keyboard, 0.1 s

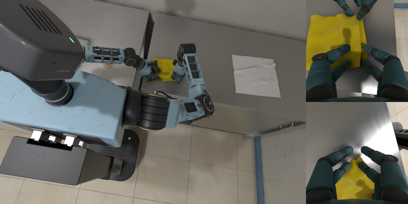R 232 902 488, 1 98 -17, -60 -13 -79, 14, tips 19 -15 131, 19 15 131, -19 9 131, -19 -21 131. L 102 894 503, 67 74 0, -7 6 -100, 24, tips 18 20 131, 19 -20 131, -19 -20 131, -19 20 131. Camera 1822, 9 93 35, 100 -9 0

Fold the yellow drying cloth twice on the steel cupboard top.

L> ring 0 1 -1
